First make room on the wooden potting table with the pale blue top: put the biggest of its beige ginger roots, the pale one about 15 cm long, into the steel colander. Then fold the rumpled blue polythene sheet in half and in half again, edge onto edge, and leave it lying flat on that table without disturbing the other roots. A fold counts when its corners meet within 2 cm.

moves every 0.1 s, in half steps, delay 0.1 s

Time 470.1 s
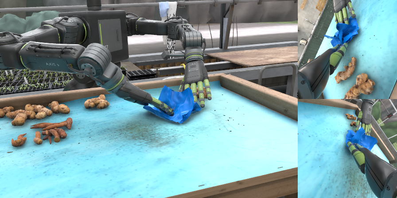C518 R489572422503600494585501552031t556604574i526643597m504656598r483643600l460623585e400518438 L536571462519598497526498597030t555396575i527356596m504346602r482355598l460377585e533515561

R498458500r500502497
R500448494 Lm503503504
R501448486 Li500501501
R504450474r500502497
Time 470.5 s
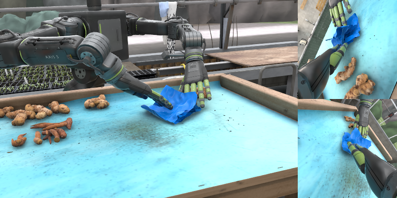C518 R489565421501600493585503553029t556604574i526642599m505654602r483643601l460623585e400516437 L536571462519598497526498596030t555396575i527356597m505346601r482355598l460377585e533515561

R504454462 Lm502504504
R504464462
R506474474r500503497
R503484488 Lm502504505
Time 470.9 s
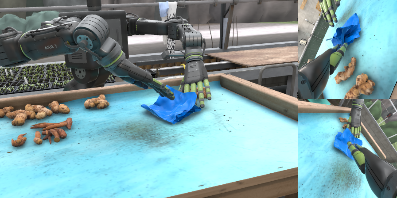C518 R490556414501600493585503553029t556604574i526641599m505654602r483642601l460623585e405516436 L536571462519598497526498596030t555396575i527357597m505346601r482355598l460377585e533515561

hold
R498496500r500502497 Lm502505505
Rr500502497
R500498502 L498504504504500498500
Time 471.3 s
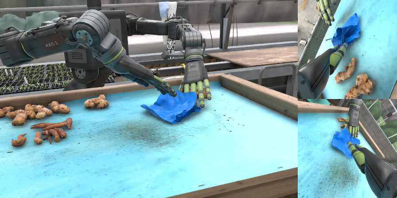C518 R491554412500600493585504553029t556604574i526641599m505654602r483644599l460623585e407515436 L536571462519598497526498596030t555396575i527357597m505346602r482355598l460377585e533515561

R500498504r499502497
hold
hold
R510504501r500502497
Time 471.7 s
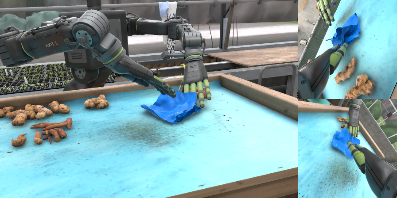C518 R491554412500600493585504553029t556604574i526641599m505654602r483643601l460623585e407515436 L536571462519598497526498596030t555396575i527357597m505346601r482355598l460377585e533515561

R520510501
R532518502
R538526502r500502497
R532532506 Lm501505506
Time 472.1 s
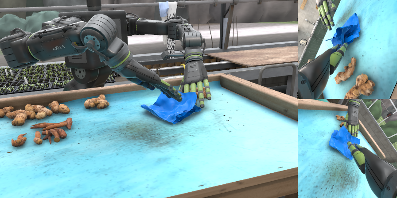C518 R496557412500600493585504553029t556604574i527641599m505654602r483642601l460623585e411516436 L536571462519598497526498596030t555396575i527357597m505346601r482355598l460377585e533515561

R519534511
R511530513r500503497 Li500500501
R509528513
R509526513
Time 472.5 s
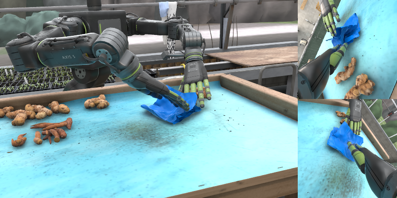C518 R500564413500600493585504553029t556604574i526641599m505654602r483642601l460623585e414519436 L536571462519598497526498596030t555396575i527356597m504346602r482355598l460377585e533515561

R509522513r500502497 Li500499499
R509518511r500502497
R508516508 Li501499498
R504510506r499502497 Li500499499
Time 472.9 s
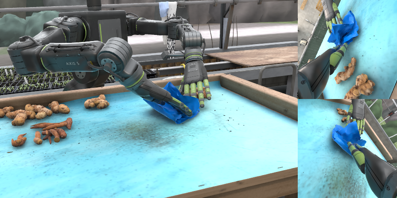C518 R502570415501600493585503553029t556604574i527642599m504654602r483643600l460623585e415521436 L536571462519598497526498596030t555396575i527356596m504346602r482355598l460377585e533515561

hold
hold
Rr500502497
Lm502506505
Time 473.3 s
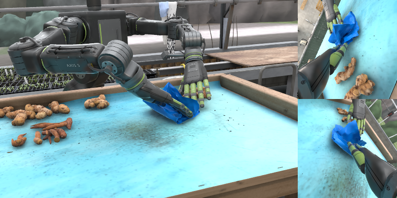C518 R502570416501600493585503553029t556604574i527642599m504654601r482642601l460623585e415522436 L536571462519598497526498596031t555396575i527355595m504346602r482355598l460377585e533515561

hold
R500498502r500503497
R498492502
R494482500 Lm502505507
R492470496r500502497 Lm502506507
